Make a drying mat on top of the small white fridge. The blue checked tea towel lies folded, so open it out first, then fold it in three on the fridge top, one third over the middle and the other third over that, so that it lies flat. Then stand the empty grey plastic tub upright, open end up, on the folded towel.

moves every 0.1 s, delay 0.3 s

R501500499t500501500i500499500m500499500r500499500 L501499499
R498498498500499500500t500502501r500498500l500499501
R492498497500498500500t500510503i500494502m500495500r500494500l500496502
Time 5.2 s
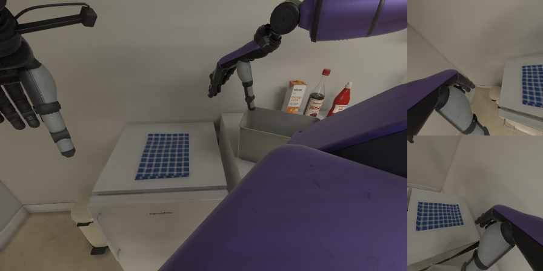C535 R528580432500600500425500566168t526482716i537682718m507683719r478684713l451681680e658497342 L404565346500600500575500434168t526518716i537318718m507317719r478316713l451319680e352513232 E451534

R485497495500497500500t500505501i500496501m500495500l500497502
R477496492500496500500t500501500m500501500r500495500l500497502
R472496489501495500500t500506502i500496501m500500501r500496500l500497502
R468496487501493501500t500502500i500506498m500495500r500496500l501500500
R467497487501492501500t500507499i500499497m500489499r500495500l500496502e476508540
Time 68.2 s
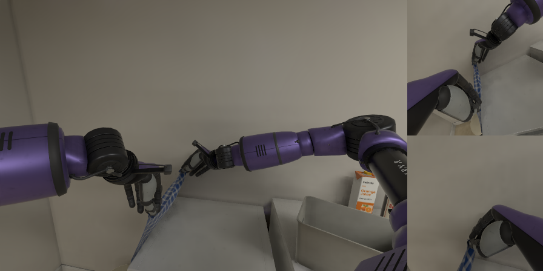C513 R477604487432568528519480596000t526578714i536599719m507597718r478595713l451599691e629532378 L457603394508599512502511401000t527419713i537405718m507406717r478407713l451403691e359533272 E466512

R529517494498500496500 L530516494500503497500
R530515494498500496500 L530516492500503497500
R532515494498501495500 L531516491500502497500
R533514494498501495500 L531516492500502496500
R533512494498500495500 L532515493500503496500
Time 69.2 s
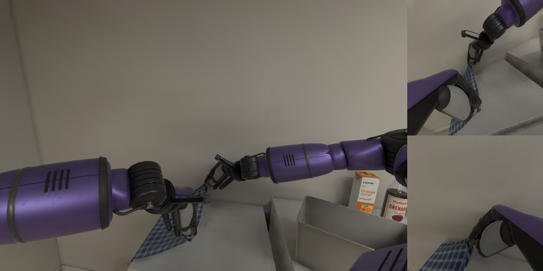C513 R510622481443578526519482596000t526578714i536599719m507597718r478595713l451599691e650540367 L490622388519598507494509401000t527419713i537405718m507406717r478407713l451403691e372546283 E466512

R531510493498501493500 L530511492501502496500
R530509493498500493500 L530511493501502495500
R530509493498501493500 L530511493500502494500
R531511493498501492500 L529511494500502494500
R531512494498501492500 L530510494501503494500
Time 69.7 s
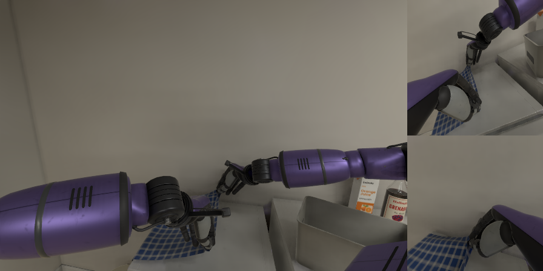C513 R526629477452584525520482596000t526578714i536599719m507597718r478595713l451599691e660546360 L507629384525597506491509401000t527419713i537405718m507406717r478407713l451403691e379553287 E466512

R532511494497501491500 L530509493501503494500
R532510494497502491500 L531509493501502493500
R531508494498502491500 L531510492501502492500
R532508494498502490500 L530510492501502492500
R532506494497502490500 L530510493501502492500
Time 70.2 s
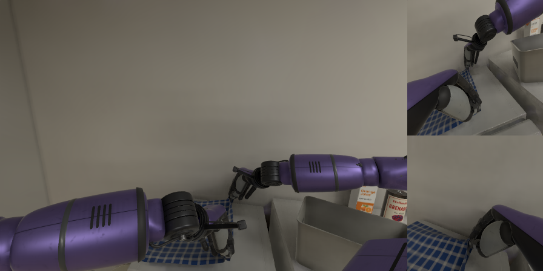C513 R541635474463590524519482597000t526578714i536599719m507597718r478595713l451599691e665552356 L522634382534594504487509401000t527419713i537405718m507406717r478407713l451403691e383561289 E466512

R532506494497502490500 L531509493501502492500
R532506493497501489500 L531509493500502492500
R492496500501499503500 L491496501500499502500t500510505i499501501m499499503r500505500l500505500
Rt503520492 L478492503r500501500l500501500
Lt500507504i500503501m500501502
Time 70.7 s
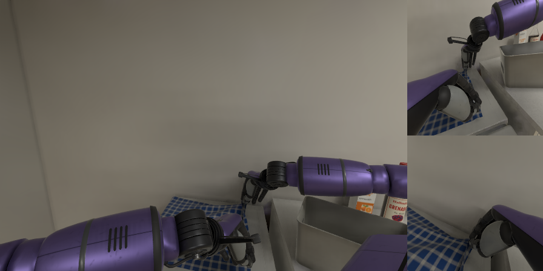C513 R558640471478595522520482596000t526578714i536599719m507597718r478595713l451599691e670558351 L539639378546589502483511402000t526419713i537405718m508408716r478407713l451403691e389573291 E466512

R502496497500501499500 L499503497t501499500i500503499m500501500
Lt502483494i499509496m501505498
L500500499t503472489i499515494m501507496
Lt504471489i499516494m501508497 E500502
Lt504473489m500507497 E497518
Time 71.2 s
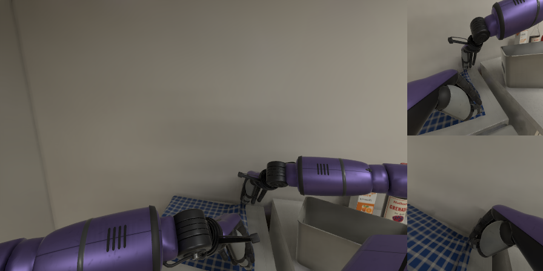C513 R555639472477595522520482596000t526578714i536599719m507597718r478595713l451599691e669557352 L537639378545589502484511402000t526427717i537407719m507409719r478408713l451404691e388571291 E466512

E492545
E487572
E485581
E488568
L501499499
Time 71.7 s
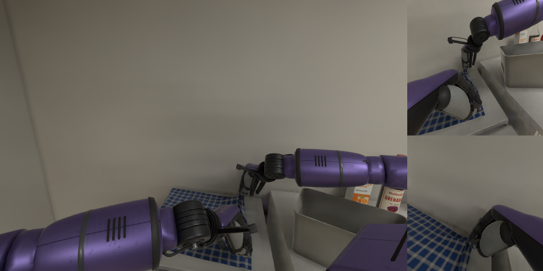C519 R551637473476595522518482597000t526578714i536599719m507597718r478595713l451599691e667554355 L534636379545589503486511402000t526423716i538406719m507411718r478408713l451404691e387569289 E465518

hold
hold
hold
hold
hold
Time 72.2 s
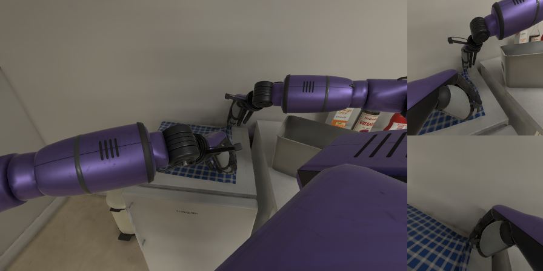C535 R538630476475595520513482598000t526578714i536599719m507597718r478595713l451599691e660548364 L526629382544589506491511401000t526423716i538406719m507411718r478408713l451404691e384562284 E462534

hold
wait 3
L500499500500501501500t504475490m501506497e499507499
L500499502500503502500t503484494i498511496m500502499r500499500l500499500e501509500
L501500504500505504500t501503499i499499499m500493500r500493500l500493500
L501500506500506504500t500509501i499498500m500493501r500495500l500495500
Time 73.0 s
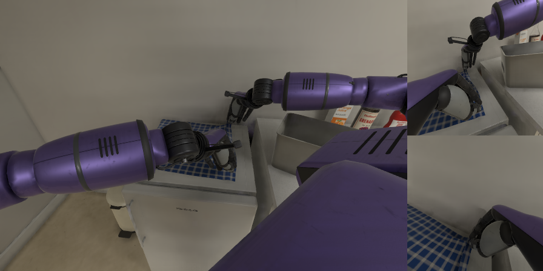C535 R538630476475595520513482598000t526578714i536599719m507597718r478595713l451599691e660548364 L526629382544590505490511401000t526423716i538406719m507411718r478408713l451404691e384563284 E462534

R502498499 L501498508501507505500t500517502i500488501m500492500r500489500l500489500
L500498508501508506500t501509502i500495501m500495501r500497500l500497500
L500499508501509506500t500512501i500490500m500488501r500490500l500491500
L500501508502509505500t500503500i500499500m500495501r500498500l500498500
L500502507502508505500t500510500i500491500m500490500r500490500l500490500
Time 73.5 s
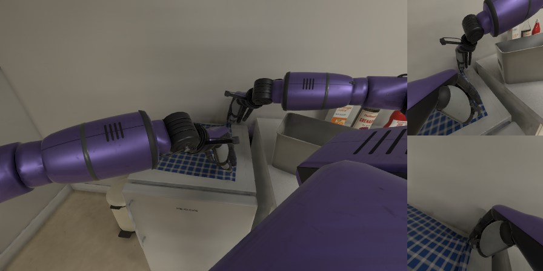C535 R538630476475595521513482598000t526578714i536599719m507597718r478595713l451599691e660548365 L525630386536593500476509403012t526437718i537397720m507402719r478397713l452394691e389558286 E462534

L500503507502508505500t500502500i500498500m500498500r500498500l500498500
L500503507503508505500t500509500i500491500m500490500r500491500l500491500
L501503506503508505500t500502500i500498500m500497500r500498500l500498500
L500503505503508505500t500510500i500490500m500490500r500490500l500490500
L501504505503508505500t500502500i500498500m500498500r500498500l500498500
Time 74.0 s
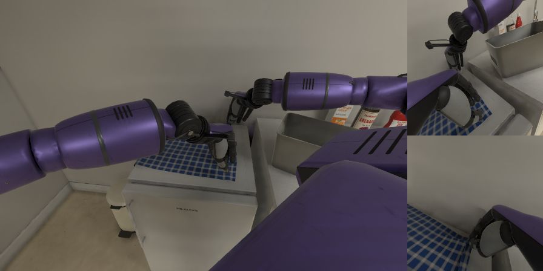C535 R538630476475595521513482598000t526578714i536599719m507597718r478595713l451599691e660548364 L524632390526597495458507409031t526446718i537390720m507390720r478389713l451385691e395555288 E462534

L502507504503509504500t501510500i500491500m500491500r500491500l500491500
L501510504503509504500t501502500i500498500m500498500r500498500l500498500
L500510503503507504500t500508500i500493500m500493500r500493500l500493500
L501509502503506503500t500502500i500498500m500498500r500498500l500498500
L502506501503505502500t500505500i500495500m500496500r500496500l500496500
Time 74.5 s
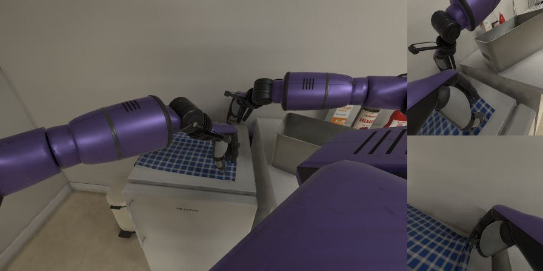C535 R538630476475595521513482598000t526578714i536599719m507597718r478595713l451599691e660548365 L524635393516599495444505418050t526456718i537380720m507379720r478379713l451375691e400556290 E462534

L501505500502503501500
Lt500502500
L500500499
hold
hold
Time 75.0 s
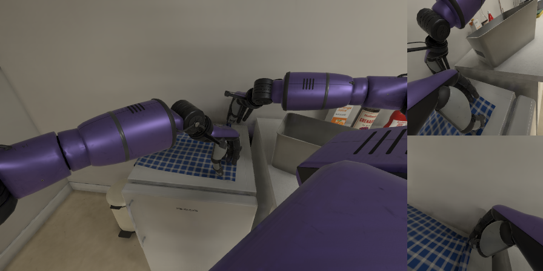C535 R538630476475595520513482598000t526578714i536599719m507597718r478595713l451599691e660548364 L524640395512599497435505424061t526462718i537374720m507374720r478374713l451370691e404560291 E462534

L501499499
hold
L501501498
L501504498
L500505499500500501500
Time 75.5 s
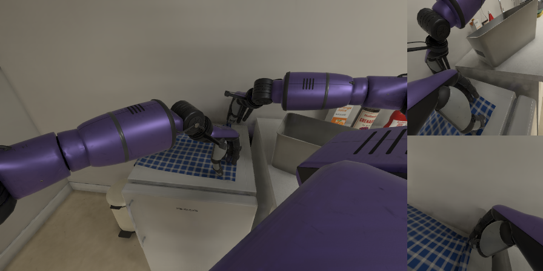C535 R538630476475595520513482598000t526578714i536599719m507597718r478595713l451599691e660548364 L524640395512599497436506424062t526462718i537374720m507374720r478374713l451370691e404559291 E462534

L500504499
L501504499
L501504498
L501504499
L501504499
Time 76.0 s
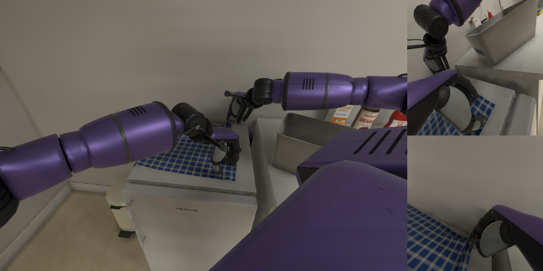C535 R538630476475595520513482598000t526578714i536599719m507597718r478595713l451599691e660548365 L524642395511599497436505424062t526462718i537374720m507374720r478373713l451370691e405561291 E462534

L501504499
R501498498 L500499498
hold
hold
hold
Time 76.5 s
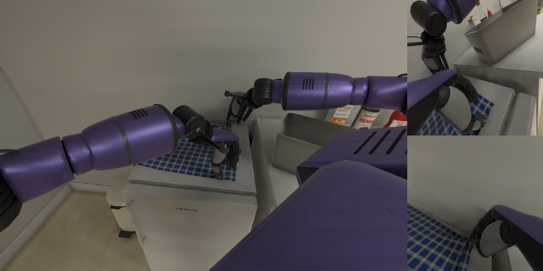C535 R538630476475595520513482598000t526578714i536599719m507597718r478595713l451599691e660548365 L524644395511599497436504424062t526462718i537374720m507374720r478373713l451370691e405562291 E462534

hold
hold
hold
L501500499t500501500
L501501499
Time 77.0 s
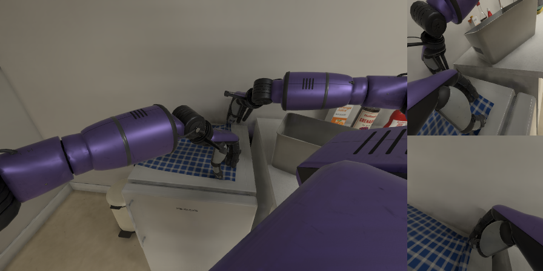C535 R537630476475595520513482598000t526578714i536599719m507597718r478595713l451599691e660547365 L524644395511599497436505424061t526462718i537374720m507374720r478373713l451370691e405561291 E462534

hold
L501502499
hold
Lt500499500i500502500m500502500r500501500l500501500
L501501498t500498499i500503499r500507500l500507500
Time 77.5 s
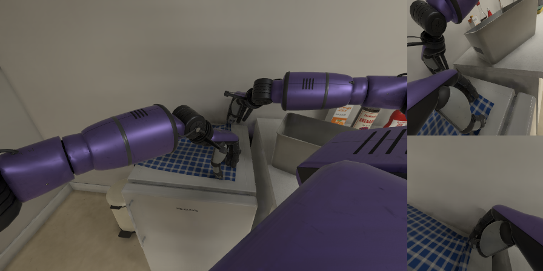C535 R537630476475595520513482598000t526578714i536599719m507597718r478595713l451599691e660547365 L524644395511599497436504424062t526462718i537374720m507374720r478373713l451370691e405562291 E462534

Lt500494499i500505499m500502499
L501502498t500499500i500502500r500504500
Lt500493499i500504499m500502499r500502500l500502500
Lt501485497i500507498m500504499
Lt500499500i500501500m500500501
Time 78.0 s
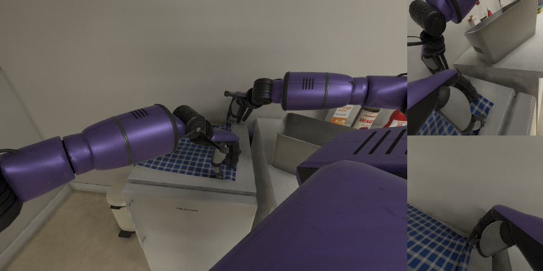C535 R537630476475595520513482598000t526578714i536599719m507597718r478595713l451599691e660547365 L524644395511599497436504424055t527459717i537378719m507377719r478380713l451377691e405562291 E462534

Lt500497500i500503500m500501500r500502500l501502500
L501501498t499509503i500496502m500499501r500497500l501497500
Lt499504501i500498500r500502500l500501500
Lt499506502i500499501r500499500l500499500
Lt500502501i500501500r500504500l500504500
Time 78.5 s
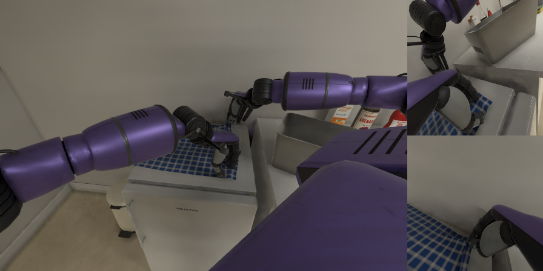C535 R537630476475595520513482598000t526578714i536599719m507597718r478595713l451599691e660547365 L524645395511599497436505424044t527451716i537383718m507379719r478382713l452379691e405562291 E462534

Lt500495499i500505499m500502499
Lt501488497i500508498m500505498
L500502499t501488498i500507499m500505499
Lt501484496i500508498m500505499r500501500l500501500
Lt500489498i500506499m500504500r500502500l500502500
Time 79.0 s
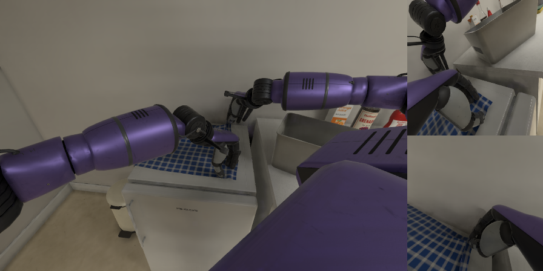C535 R537630476475595520513482598000t526578714i536599719m507597718r478595713l451599691e660547365 L524645395511599497436504424042t527450716i537384719m507379719r478384713l452381691e405562291 E462534

L501501498t500496500r500503500l500504500
L501501498t498518505i500492503m500497502r500499500l500499500
Lm500499502
L500502498t499512503i500495501m500497502r500499500l500499500
Lt500504502r500504500l500505500
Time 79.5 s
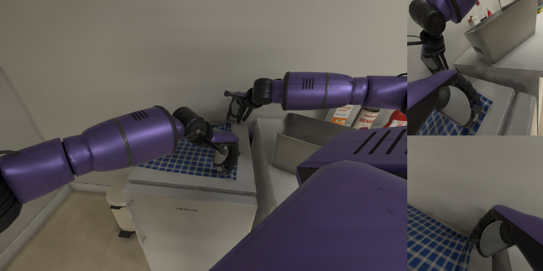C535 R537630476475595520513482598000t526578714i536599719m507597718r478595713l451599691e660547365 L524645395511599497436505424018t528434714i537393717m507386717r478387713l452384691e405562291 E462534

Lt500500501i500503500m500499500
L500503498t500497500i500504500m500501500r500503500
Lt500496499i500505499r500502500
L501502499t501491497i500506498m500503499r500502500l500501500
Lt501493498
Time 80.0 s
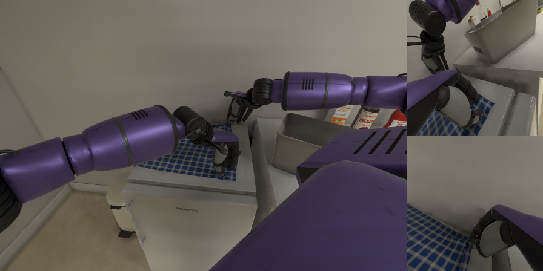C535 R537630476475595520513482598000t526578714i536599719m507597718r478595713l451599691e660547365 L524645395511599497436505424030t527443716i537388719m507385719r478389713l452386691e405562291 E462534

L500501498t501488497i500506499m500504499
L500501498t501487496i500507498m500505499
L500501498t501489497r500501500l500501500
L500502498t500497500i500503500r500502500l500502500
Lt499504502i500499501m500501501r500503500l500503500
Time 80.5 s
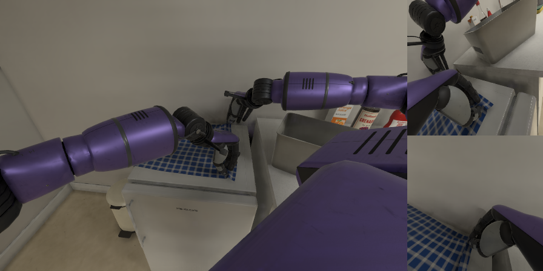C535 R537630476475595520513482598000t526578714i536599719m507597718r478595713l451599691e660547365 L524645395511599498436505424011t528430713i537397717m507389717r478391713l452387691e405562291 E462534

Lt499507503i500498502
L500502498t499509503i500497502m500500502r500502500l500503500
L500503498499500500500t499508503i500497502m500499502r500502500
Lt499506502r500501500l500501500
L500503498t499511503i500497501m500497502r500498500l500498500
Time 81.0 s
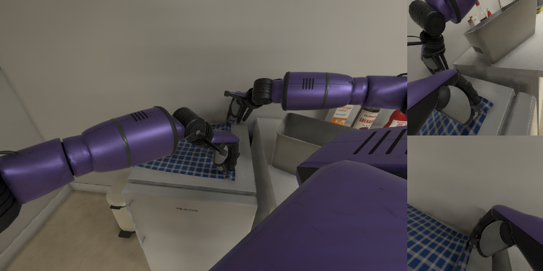C535 R537630476475595520513482598000t526578714i536599719m507597718r478595713l451599691e660547365 L524645395511599498436506424007t528429714i537398718m507392717r478394713l452390691e405562291 E462534

Lt499508502i500499500r500501500l500501500
L500503498t499509503m500498502r500501500l500500499
L500503498t500506502i500501500m500503501r500501500
L500503498t500504502i500502500
L500503498t500502501m500504500r500501500l500501501
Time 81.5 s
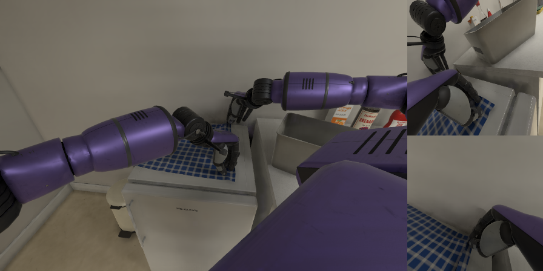C535 R537630476475595520513482598000t526578714i536599719m507597718r478595713l451599691e660547365 L524645395511599497436505424016t527436716i537395719m507392718r478395713l452392691e405562291 E462534

L500502498t500499500m500501500r500504500l500504501
Lt501491497i500506498m500502499l500505500
Lt501483495i499510497m500504498r500503500
Lt502477492i499512496m500506498
L500501498t502482494i499509497
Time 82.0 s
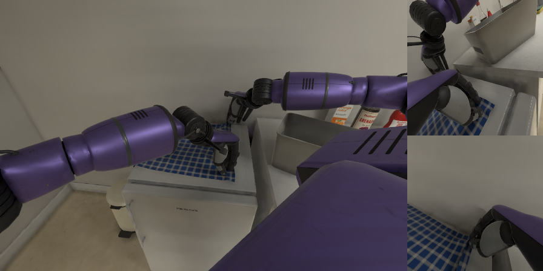C535 R537630476475595520513482598000t526578714i536599719m507597718r478595713l451599691e660547365 L524645395511599497435505424010t527434716i537399719m507396718r478399713l452395691e405562291 E462534

L500501498t502487495m500504499r500501500l500501500
Lt501490496m500502500r500502500l500502500
L501501499t501493497i500507498r500502500l500502500
L501502499t501496499i500506499m500500501r500502500l500502500
Lt501498500i500505499m500499501
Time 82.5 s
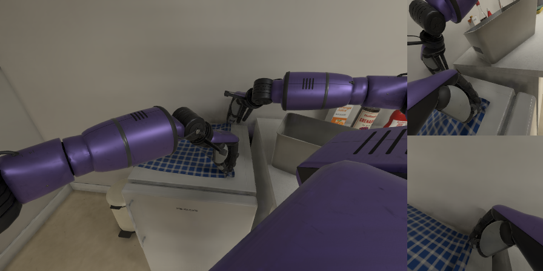C535 R537630476475595520513482598000t526578714i536599719m507597718r478595713l451599691e660547365 L524645395511599497435505424000t527422713i536403717m507402716r478400713l452397691e405562291 E462534

Lt500499500i500504499m500498502r500501500l500501500
Lt501496499i500505499m500499502r500501500l500501500
Lr500501500
Lt502487496i499509497m500501501r500501500l500501500
Li499509496m500502500r500501500l500501500
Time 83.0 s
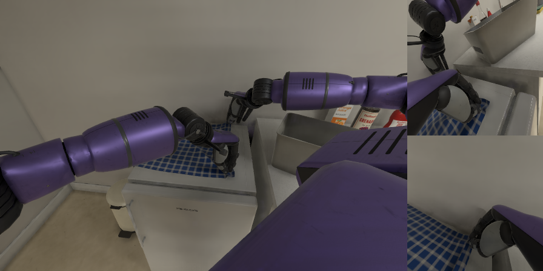C535 R537630476475595520513482598000t526578714i536599719m507597718r478595713l451599691e660547365 L524645395511599497435505424000t527424714i536404718m507403716r478403713l452400691e405563291 E462534

Lt502482493i499512495m500503499r500502500l500502500
Lt502482492i500514495m500503499
hold
hold
L500502497
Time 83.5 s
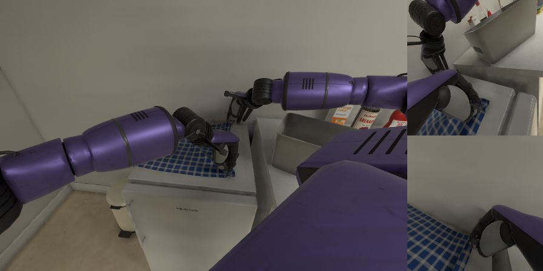C535 R537630476475595520513482598000t526578714i536599719m507597718r478595713l451599691e660547365 L524645395511599498435505424000t527421713i537403718m507406716r478405713l452402691e405563291 E462534

Lt502483493
hold
hold
L500500498m500502500
L500496499499499500500
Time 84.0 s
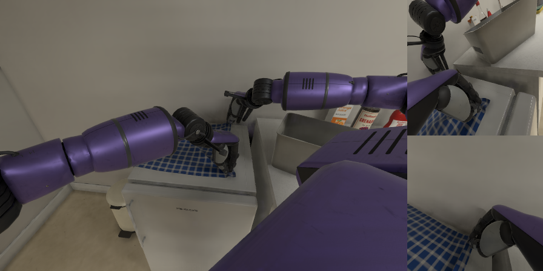C535 R537630476475595520513482598000t526578714i536599719m507597718r478595713l451599691e660547365 L524645395511599498435506424000t527421713i537403719m507406716r478406713l452402691e405563291 E462534

R503499499 L501491498498499499500i498515495
R504498499 L502487498498498499500r500501500l500501500
R505498499 L501484497499498499500t502482493m500501500
R506498498 L502483496498497498500
R501498498 L500500498500500500500t500509504i500502500m500497503r500503500l500503500
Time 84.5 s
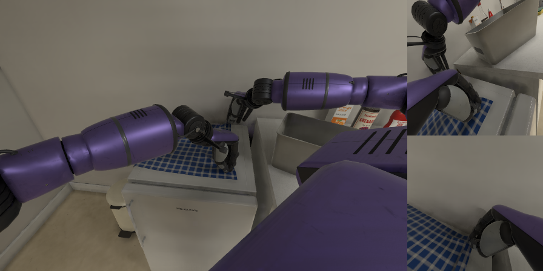C535 R538630476475595520513482598000t526578714i536599719m507597718r478595713l451599691e660548364 L524643395512599496437505423000t527421713i537404719m507408716r478406713l452402691e405561291 E462534

Lt500507504i500504500m500499503r500502500l500501500
Lt500505503m500501502r500501500
Lt501500500i500502499m499500500
Lt502486495i500508497m500504498
Lt503475491i499514495m501506497
